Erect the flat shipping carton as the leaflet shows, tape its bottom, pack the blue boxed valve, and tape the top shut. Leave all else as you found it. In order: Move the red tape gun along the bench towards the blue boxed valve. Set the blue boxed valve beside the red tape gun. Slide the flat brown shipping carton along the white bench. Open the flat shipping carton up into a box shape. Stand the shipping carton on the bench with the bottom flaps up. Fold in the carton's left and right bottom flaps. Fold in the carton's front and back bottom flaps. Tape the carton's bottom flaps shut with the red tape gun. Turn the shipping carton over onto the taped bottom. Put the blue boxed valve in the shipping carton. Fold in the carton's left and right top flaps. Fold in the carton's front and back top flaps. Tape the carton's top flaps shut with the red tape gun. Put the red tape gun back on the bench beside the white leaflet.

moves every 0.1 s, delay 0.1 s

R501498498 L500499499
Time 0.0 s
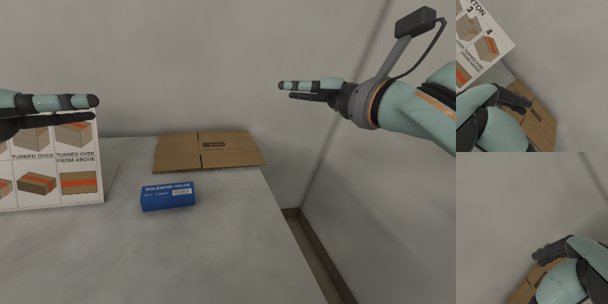C535 R529524334413512549550529582081t513490603i518589604m503590605e618517257 L459525302578506562559458430081t513510603i518411604m503411605e377543237 E484519

E510505
E535516
E568531
E599545
E618554
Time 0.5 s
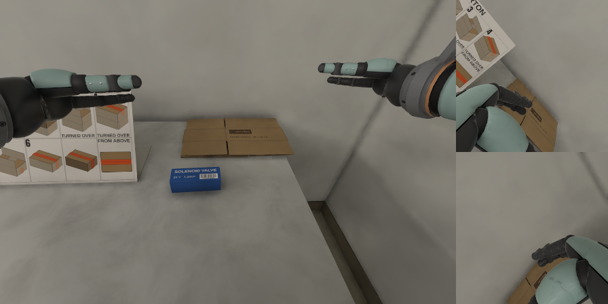C541 R547522328423512563563529572081t513490603i518589604m503590605e622515236 L473523309588506548546458421081t513510603i518411604m503411605e381541258 E494524

E621556
E607549
E577536
L499498499
hold
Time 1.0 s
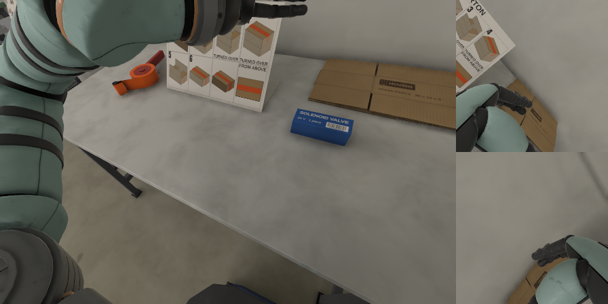C554 R595517290467512594591529529081t513490603i518589604m503590605e611510174 L521518312600506495498458409081t513510603i518411604m503411605e416536318 E527539

hold
R499499499
hold
hold
hold
B500501500
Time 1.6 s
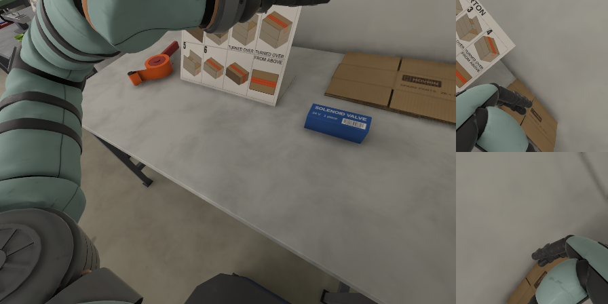C554 R597517287470512595592529525081t513490603i518589604m503590605e609509170 L525518312599506491495458409081t513510603i518411604m503411605e420536321 E529540

B500506498
B500514495
B500521493
B500528491
B501536489
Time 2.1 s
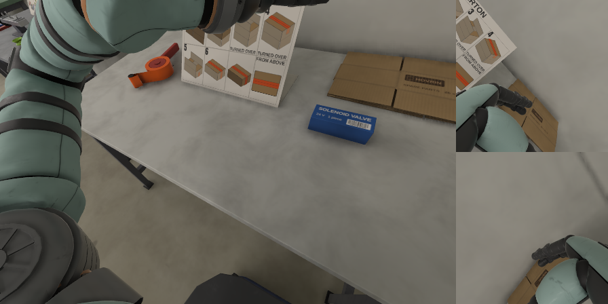C554 R596517288470511595592530525081t513490603i518589604m503590605e609509170 L524518312599506492495458409081t513510603i518411604m503411605e419536320 E529540

B501542487
B501547485
R499498499 B501553483
B501558481
B501562480
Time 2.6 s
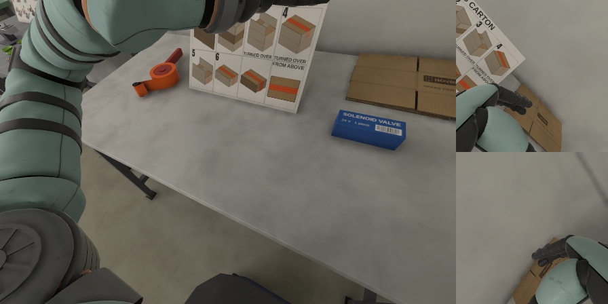C554 R597517287470512595592530525081t513490603i518589604m503590605e608509170 L524518312599506491495458409081t513510603i518411604m503411605e419536321 E529540

B501565479
B501567479
B502569478
B502570478
B501569478
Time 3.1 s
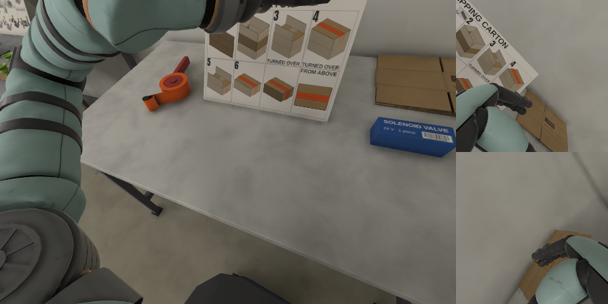C554 R597517287470511595592529525081t513490603i518589604m503590605e612510170 L525518312599506491495458409081t513510603i518411604m503411605e422536319 E529540

B501568478
B502567478
B502565479
B501562481
B501557482
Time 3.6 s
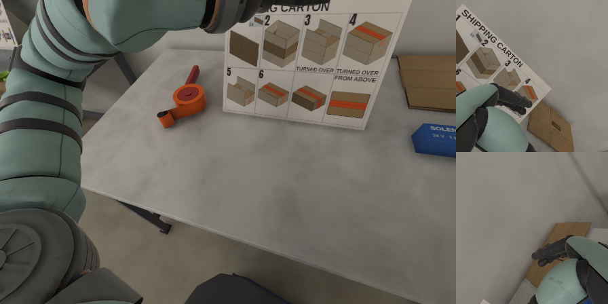C554 R597517287470512595592529525081t513490603i518589604m503590605e612509169 L525518312599506491495458409081t513510603i518411604m503411605e422536319 E529540

B501552483
B501547485
B501541487
B500534489
B500527491
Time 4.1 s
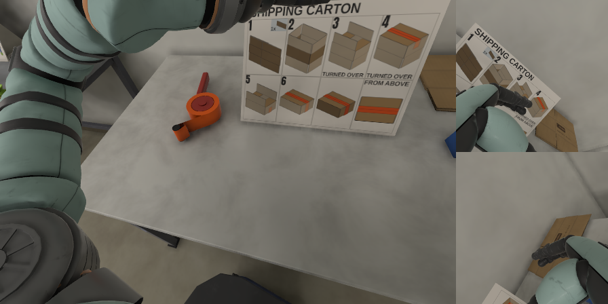C554 R597516287470512595592529525081t513490603i518589604m503590605e609509170 L525518312599506491495458409081t513510603i518411604m503411605e420536320 E529540

B500520494
B500513496
hold
hold
hold
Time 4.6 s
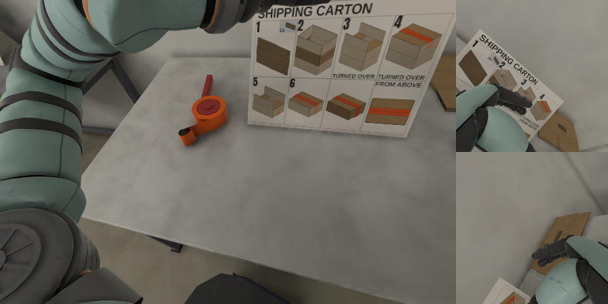C554 R597516287470512595592529525081t513490603i518589604m503590605e610510170 L525518312599506491495458409081t513510603i518411604m503411605e420535320 E529540

hold
hold
hold
hold
L500500498499501500500
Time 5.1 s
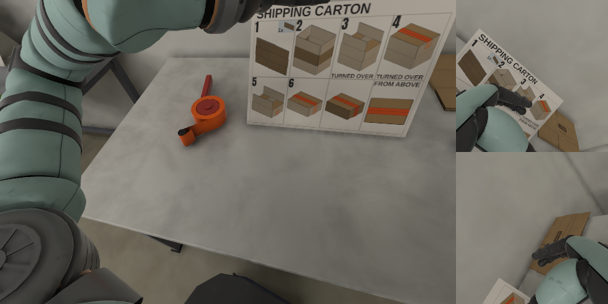C554 R597517287470512595592529525081t513490603i518589604m503590605e609510170 L525518312599506491495458409081t513510603i518411604m503411605e420536321 E529540

L501501496498502501500
L501503495496504501500e499503500
L501504493493506501500e498502499
L502505491491507501500e498503500
L502505489489509501500e498503499
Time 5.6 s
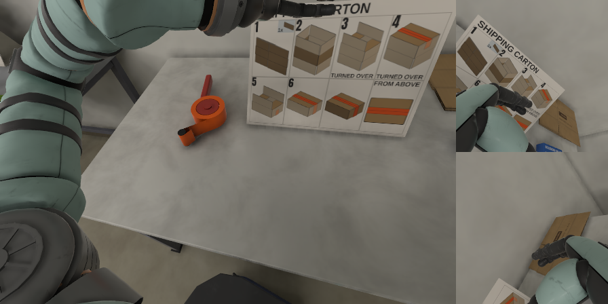C554 R597516287470512595592529525081t513490603i518589604m503590605e609509170 L525520309598507484489450414081t513510603i518411604m503411605e419536321 E529540

L502505486487511501500e497505499
L501503484485512500500e496506499
L500500482482513498500e496507499
L499497481479513497500e495507499
L499491482477514495500e495507499
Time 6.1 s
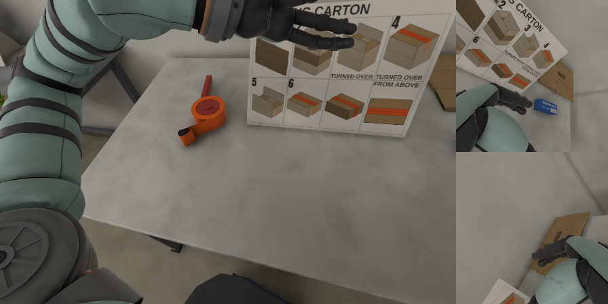C554 R597517287470512595592529525081t513490603i518589604m503590605e609510170 L527522301593499464474431433081t513510603i518411604m503410605e417539320 E529540

L497484483474514493500e495508499
L495478486471512491500e494507498
L493472492469511489500e494508498
L491465500466509486500e494510498
L490461510464506485500e494509498
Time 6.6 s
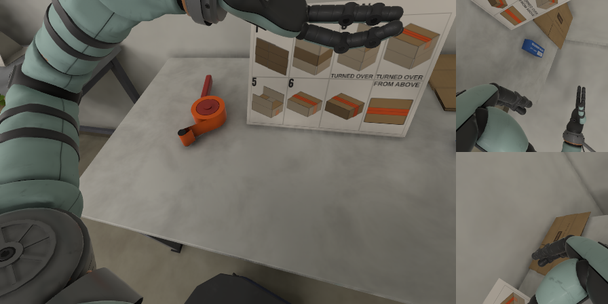C554 R597517287470512595592529525081t513490603i518589604m503590605e609509170 L524509293578458454449414490081t513510603i518411604m503410605e414541319 E529540

L488458521462503484500e493508497
L486459532459500483500e494509497
L484463544457497484500e495512498
L482471556456495485500e496512498
L481481565455492487500e494509497
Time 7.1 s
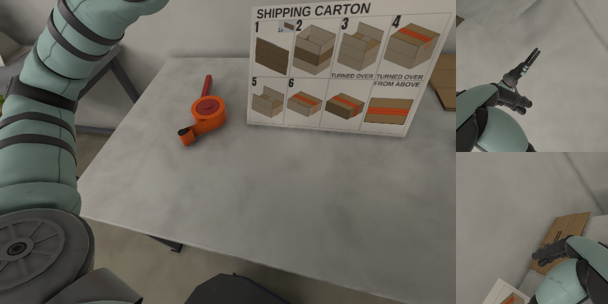C554 R597517287470512595592529525081t513490603i518589604m503590605e609510170 L516487313559419504427449547081t513510603i518411604m503410605e410545317 E529540

L479493570455489490500
L478507571454488492500e493509496
L478520569454488494500e495509497
L479533563454488498500e495508497
L479543555455489501500e496507497
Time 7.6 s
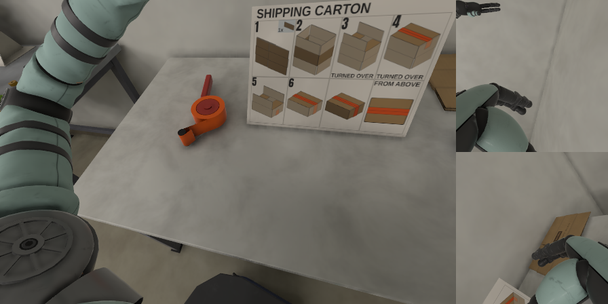C554 R597516287470512595592529525081t513490603i518589604m503590605e609509170 L504491354539449577413507549081t513510603i518411604m503410605e405548314 E529540

L479550544456492503500e495506496
L479555533456493505500e494505496
L479557522458495507500e494504496
L479556511460497508500e495504496
L476554502461497510500e495505496
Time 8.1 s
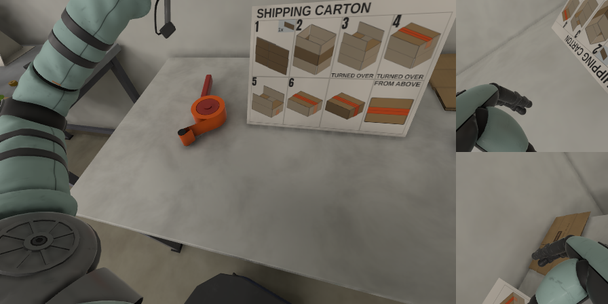C554 R597516287470512595592529525081t513490603i518589604m503590605e609510170 L492524375528526592406528520081t513510603i518411604m503410605e401551312 E529540

L471551496463497511500e495507496
L468545490467498512500e497508497
L469537486471499512500e497507497
L471530483475501511500e497505497
L473524481478503510500e498505498
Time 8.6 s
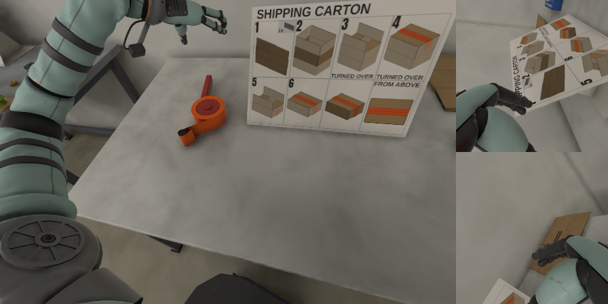C554 R597517287470512595592529525081t513490603i518589604m503590605e609509170 L476552370514580559401515503081t513510603i518411604m503410605e398555309 E529540

L475518482481503509500e498504498
L478513483485504507500e498503498
L482509485488504506500e499502499
L485507488490503505500e500502500
L488505490493503504500e501503500
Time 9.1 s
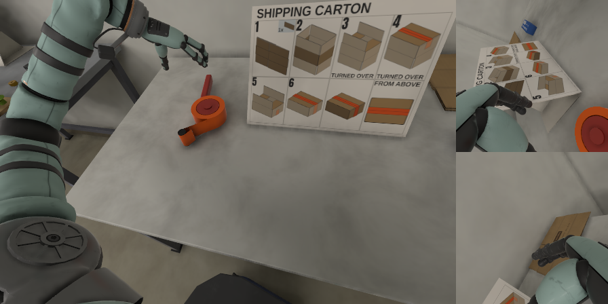C554 R597516287470512595592529525081t513490603i518589604m503590605e609509170 L463561360505595532400503508081t513510603i518411604m503410605e395558306 E529540

L492502493495503503500e501501500
L495500495e501499501
hold
hold
hold
hold
